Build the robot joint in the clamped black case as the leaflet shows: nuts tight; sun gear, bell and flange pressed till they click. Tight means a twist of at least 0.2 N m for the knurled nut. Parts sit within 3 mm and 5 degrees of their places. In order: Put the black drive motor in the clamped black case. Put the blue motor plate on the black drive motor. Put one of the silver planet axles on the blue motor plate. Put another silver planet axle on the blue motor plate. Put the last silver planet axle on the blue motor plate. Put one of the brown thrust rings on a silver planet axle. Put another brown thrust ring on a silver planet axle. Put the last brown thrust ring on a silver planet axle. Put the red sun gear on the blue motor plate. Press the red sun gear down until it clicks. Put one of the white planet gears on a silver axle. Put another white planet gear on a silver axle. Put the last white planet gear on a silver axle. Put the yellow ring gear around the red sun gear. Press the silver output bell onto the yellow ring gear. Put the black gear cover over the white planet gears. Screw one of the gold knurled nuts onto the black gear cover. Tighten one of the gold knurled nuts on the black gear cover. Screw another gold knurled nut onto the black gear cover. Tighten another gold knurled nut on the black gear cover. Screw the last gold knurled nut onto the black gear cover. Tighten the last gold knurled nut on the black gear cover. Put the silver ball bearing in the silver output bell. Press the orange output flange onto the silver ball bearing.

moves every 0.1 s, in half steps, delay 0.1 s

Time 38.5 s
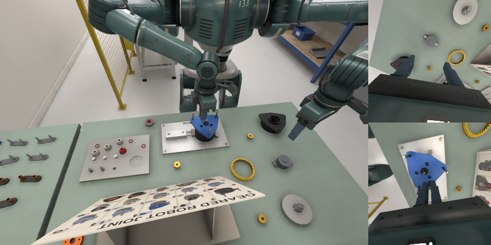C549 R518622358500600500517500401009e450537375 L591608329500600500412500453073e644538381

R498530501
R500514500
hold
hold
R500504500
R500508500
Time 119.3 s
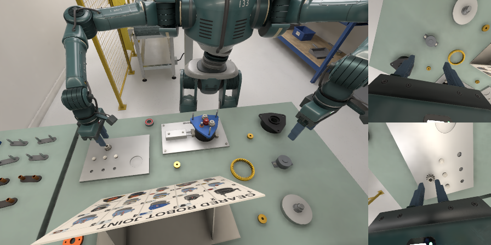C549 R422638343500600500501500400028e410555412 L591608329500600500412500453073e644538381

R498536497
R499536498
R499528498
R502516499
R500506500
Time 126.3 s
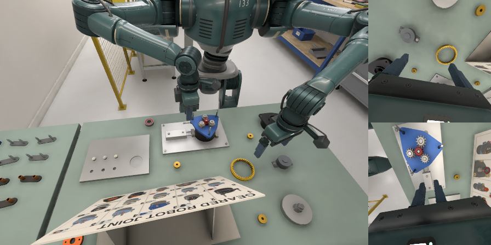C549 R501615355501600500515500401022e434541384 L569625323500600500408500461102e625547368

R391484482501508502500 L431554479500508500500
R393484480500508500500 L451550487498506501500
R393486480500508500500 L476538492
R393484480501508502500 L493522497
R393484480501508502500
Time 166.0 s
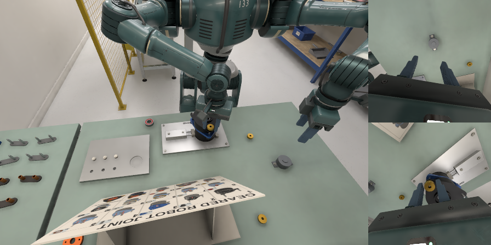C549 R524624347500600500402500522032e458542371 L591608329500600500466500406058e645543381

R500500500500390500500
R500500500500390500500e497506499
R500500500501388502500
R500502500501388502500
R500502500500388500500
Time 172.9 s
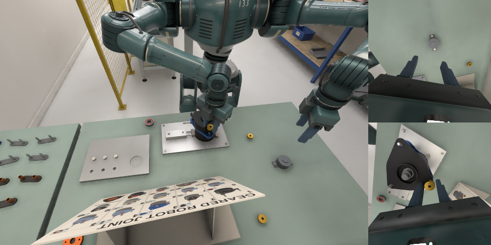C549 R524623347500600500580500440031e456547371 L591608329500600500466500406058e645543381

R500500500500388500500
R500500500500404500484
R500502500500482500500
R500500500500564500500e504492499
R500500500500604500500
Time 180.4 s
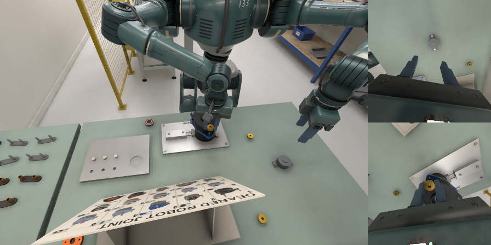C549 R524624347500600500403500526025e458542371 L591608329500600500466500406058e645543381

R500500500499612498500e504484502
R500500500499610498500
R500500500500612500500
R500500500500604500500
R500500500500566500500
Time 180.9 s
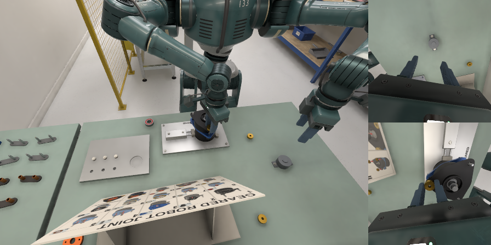C549 R524624347500600500473500596025e459539371 L591608329500600500466500406058e645543381

hold
R500500500500504500500
hold
hold
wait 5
R500502500500454500510
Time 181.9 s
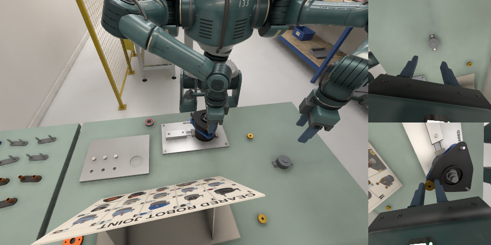C549 R524624347500600500503500600025e460538371 L591608329500600500466500406058e645543381

R500502500500408500506
R500500500500388500500e497506499
R500500500500388500500
R500500500500390500500
R500500500500388500500
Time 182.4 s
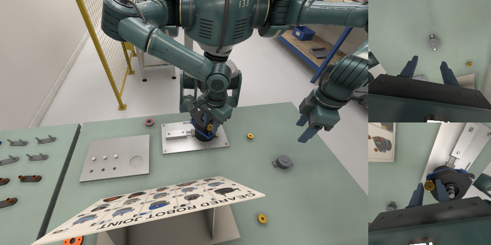C549 R524624347500600500426500568031e459540371 L591608329500600500466500406058e645543381

R500500500500388500500
R500500500500388500500
R500500500498388501500
R500500500498390501500
R500500500501388502500e502504499
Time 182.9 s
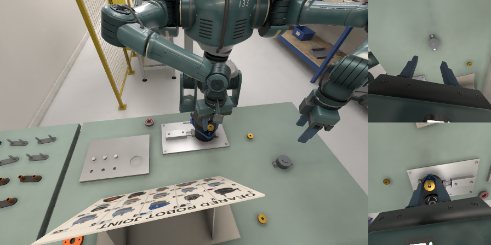C549 R524624347500600499405500470031e457544371 L591608329500600500466500406058e645543381

R500500500501388502500
R500500500500388500500
R500500500500390500500
R500500500500388500500
R500500500501388502500e502504499
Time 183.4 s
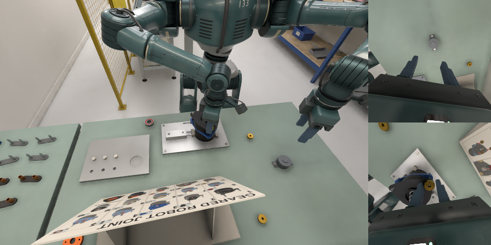C549 R524624347500600500477500403031e456546371 L591608329500600500466500406058e645543381

R500500500501388502500
R500500500500390500500
R500502500500388500500
R500500500501390502500
R500500500501390502500e500500500
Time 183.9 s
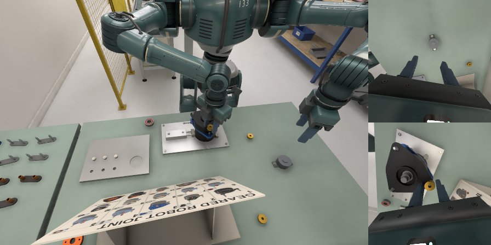C549 R524624347500600500573500432031e456548371 L591608329500600500466500406058e645543381

R500500500500388500500
R500500500500388500500
R500500500500404500484
R500500500500482500500
R500500500500564500500e504492499
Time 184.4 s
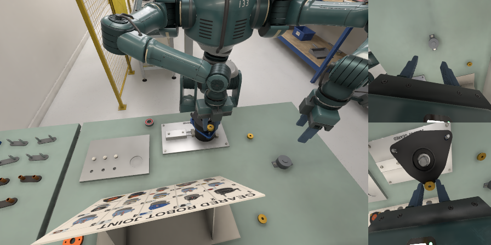C549 R524624347500600500599500516027e455549371 L591608329500600500466500406058e645543381

R500500500500604500500
R500500500500612500500
R500500500500614500500
R500500500500612500500
R500500500499610498500e504492499
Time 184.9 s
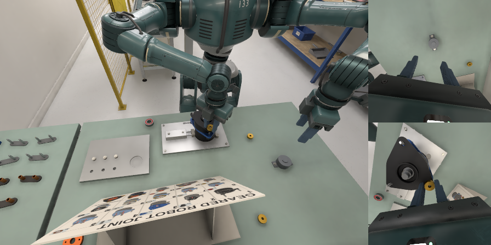C549 R524624347500600500570500428025e456548371 L591608329500600500466500406058e645543381

R500500500499610498500
R500500500499612498500
R500500500499612498500
R500500500499612498500e503488501
R500500500500612500500
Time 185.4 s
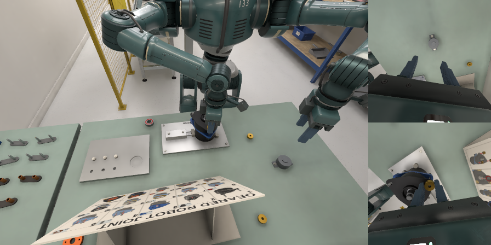C549 R524624347500600500474500404025e456547371 L591608329500600500466500406058e645543381

R500500500500612500500
R500500500500612500500
R500500500500612500500
R500500500500612500500e506486501
R500500500499612498500
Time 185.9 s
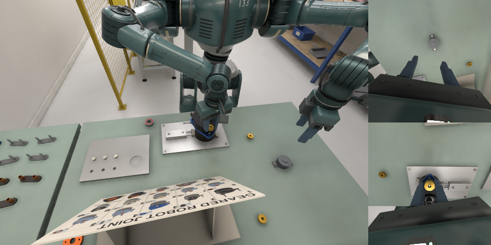C549 R524624347500600500403500475025e457544371 L591608329500600500466500406058e645543381

R500500500499610498500
R500498500500612500500
R500498500500612500500
R500498500500612500500
R500498500499612498500e506486501
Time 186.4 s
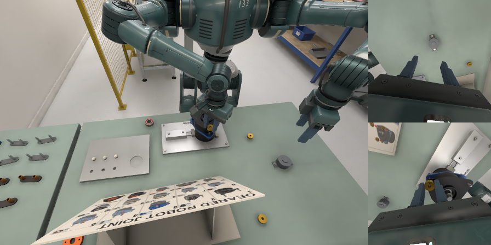C549 R524624347500600500429500571025e458541371 L591608329500600500466500406058e645543381

R500498500499612498500
R500498500499602498500
R500498500500564500500
R500498500500524500500
hold
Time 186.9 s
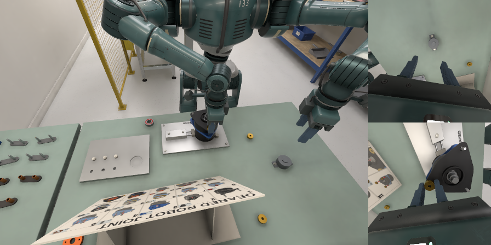C549 R524624347500600500502500600025e460539371 L591608329500600500466500406058e645543381

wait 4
R500496500
hold
hold
R500496500500456500510
R500496500500412500506
R498500501500394500500e497506499
R500502500500394500500
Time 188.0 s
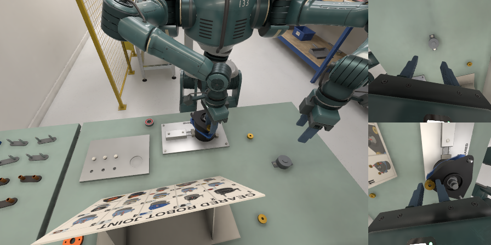C549 R524623347500600500461500592031e459540371 L591608329500600500466500406058e645543381

R500502500501394502500
R501502502501392502500
R500500500500394500500
R500500500500394500500
R500500500500392500500
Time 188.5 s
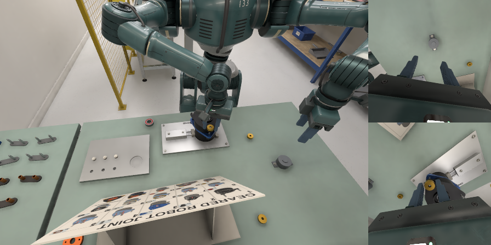C549 R524624347500600500402500518031e458542371 L591608329500600500466500406058e645543381

R500500500500400500500e496504501
R500500500500438500500
R500500500500478500500
hold
R500500500500500500484
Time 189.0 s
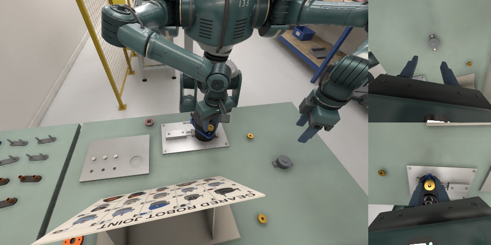C549 R524623347500600500408500461031e457544371 L591608329500600500466500406058e645543381

hold
hold
hold
R500500500500508500500
R500500500500546500500
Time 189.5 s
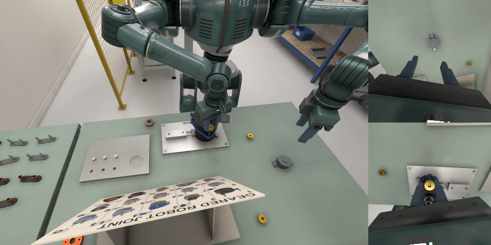C549 R524624347500600500408500462025e457544371 L591608329500600500466500406058e645543381

R500500500500584500500
R500500500499602498500
R500500500499606498500e506486501
R500500500500606500500
R500500500500600500500
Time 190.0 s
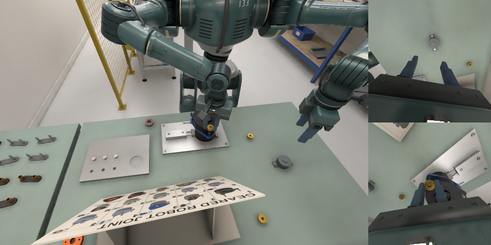C549 R524624347500600500409500541025e458542371 L591608329500600500466500406058e645543381

R500500500500564500500
hold
R500500500500506500500
hold
hold
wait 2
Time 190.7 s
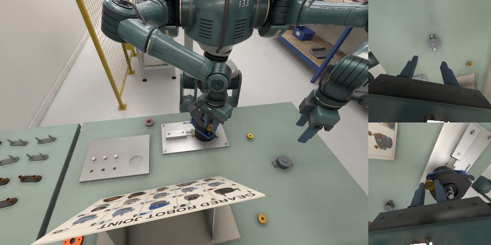C549 R524624347500600500430500572024e459541371 L591608329500600500466500406058e645543381

hold
R500502500
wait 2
R500502500500544500500
R500502500500588500500
R500502500500606500500
R499502498499600498500
R500500500499564498500
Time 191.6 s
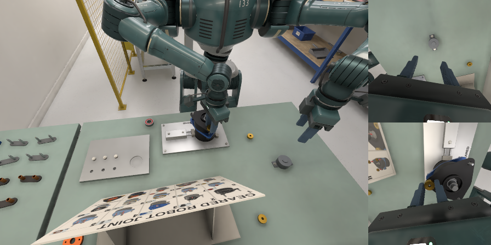C549 R524624347500600500482500598025e459539371 L591608329500600500466500406058e645543381

R500500500500526500500
hold
hold
R500500500500502500510
R500500500500500500509
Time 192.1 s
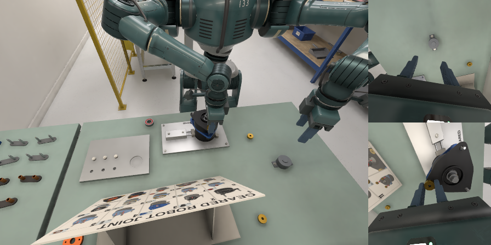C549 R524624347500600500501500600025e460539371 L591608329500600500466500406058e645543381

R500500500500500500500e503494501
hold
hold
hold
R500488500 L490516514500500500482
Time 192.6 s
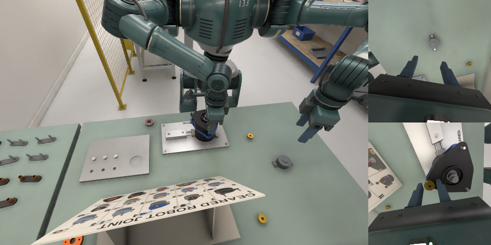C549 R524624347500600500502500600034e460538371 L591608329500600500466500406058e645543381

R498476501 L477534530
R491464501500498500500 L465554548
R480458499500496500500 L455566559
R456464499500492500500 L450574565
R428478500500486500500 L450574565e481522482
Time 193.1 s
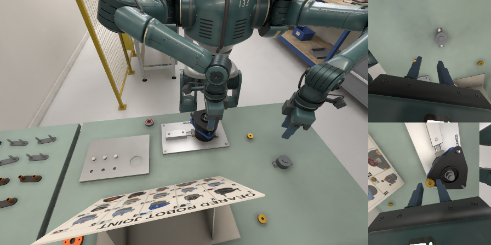C549 R522617347500600500500500600034e457535373 L584618338500600500466500406040e645546380

R408486499500482500500 L450574565e473522477
R401490499500480500500 L450572562
R398492499501478502500 L464564546
R400494498501480502500 L480550528
R398492499501480502500 L492528513
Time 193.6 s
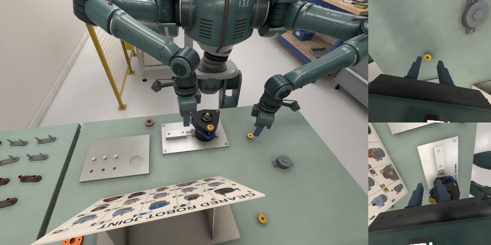C549 R498612347500600499484501599034e437534384 L572638355500600500466500406040e638554374

R398492499500480500500e439508556 L498510504
R398492499500480500500e444510557
R398492499501480502500e450514555
R397492497501478502500e453514558
R398492499500478500500e460512556
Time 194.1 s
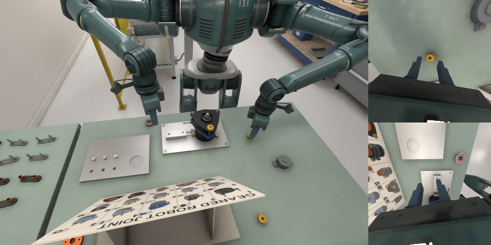C549 R471610346500600500465500594034e420537399 L571642356500600500466500406040e637556374

R399492500500480500500e465516552
R400492498501480502500
R407494498501480502500
R417494498500484500500
R451496499498490501500
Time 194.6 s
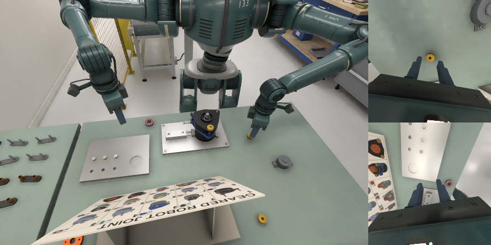C549 R444608346500600500448500585034e411542413 L571642356500600500466500406040e637556374

R483498500
hold
hold
hold
hold
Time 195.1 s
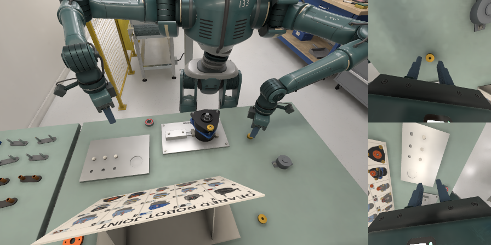C549 R437608346500600500444500583034e410543415 L571642356500600500466500406040e637556374

L497516499500494500500
L497530499500490500500
L497536499500490500500
L499532498
L500526500
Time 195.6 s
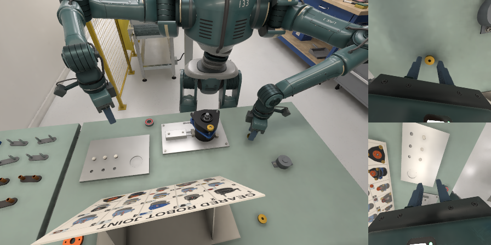C549 R437608346500600500444500583034e410543415 L570647356500600500472500404040e636559373

L500516500
hold
L500502500
L500500500500500500475
hold
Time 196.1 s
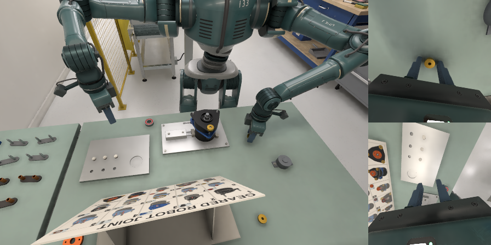C549 R437608346500600500444500583034e410543415 L570651356500600500472500404040e635561373

hold
hold
hold
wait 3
L500484500
L497464499500498500500
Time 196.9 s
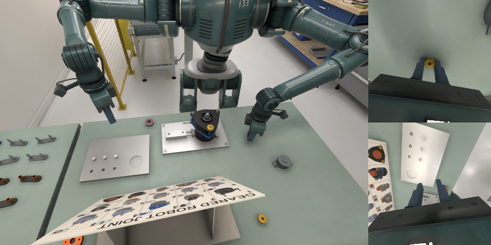C549 R437608346500600500444500583034e410543415 L570650356500600500472500404025e635560373

L487440502500494500500
L473422503500490500500e492456496
L458412506500486500500
L448414509499482498500
L441416509500478500500
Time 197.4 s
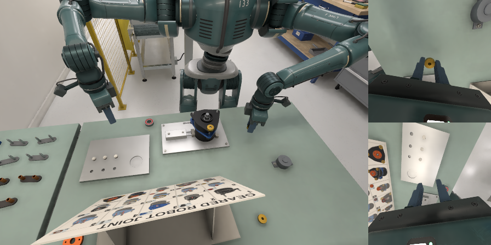C549 R437608346500600500444500583034e410543415 L565634357500600500479500402025e634552372

L437420511500478500500
L431434512500476500500
L421448512500472500500e432470478
L414470512500470500500e422480478
L408488514500468500500e409488479
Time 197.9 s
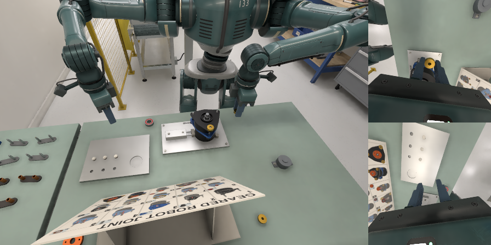C549 R437608346500600500444500583034e410543415 L547614360500600500501500400025e620543367

L403498517500464500500
L402500515498464501500
L400500516498464501500
L405500516498466501500
L421510515498472501500
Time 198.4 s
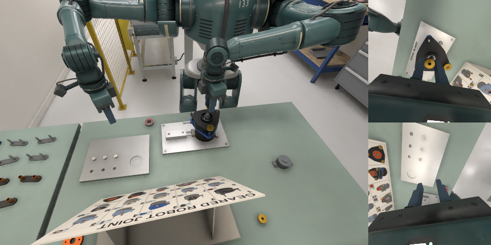C549 R437608346500600500444500583034e410543415 L518613365501600500536500407025e589542363

L442520510499480503500
L469526504499488503500
L491526501500490500500
L500516500500460500500
L500506500498426501500
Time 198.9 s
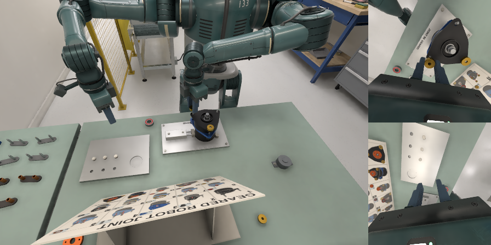C549 R437608346500600500444500583034e410543415 L508618367500600500550500413025e581545364

L500500500498410501500
L500500500500406500500
L500500500500406500500e493482504
L500498500500406500500
L500498500499404498500
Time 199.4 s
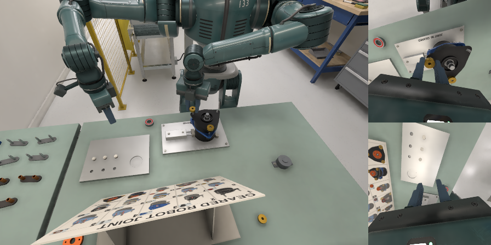C549 R437608346500600500444500583034e410543415 L508619367500600500597500474025e580543364

L500500500499406498500
L502500499498406501500
L502500499498406501500
L500498500500406500500
L498500501500412500500
